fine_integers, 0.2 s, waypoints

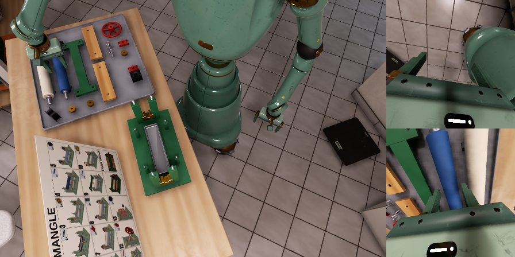R 461 -496 911, 0 0 -100, 78 -63 0, 50. L 75 343 521, 1 0 -100, 0 -100 0, 110. Base. Camera 779 291 1765, -37 -20 -91, -48 88 1
46145,-49636,91149,-28320,-13590,45,4985,7494,34349,52080,-31385,-1,-129,11000,0,0,0

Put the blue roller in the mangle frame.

46120,-49613,89409,-28369,-13601,-72,4985,7489,34356,52082,-31384,0,-132,11000,3,2,0
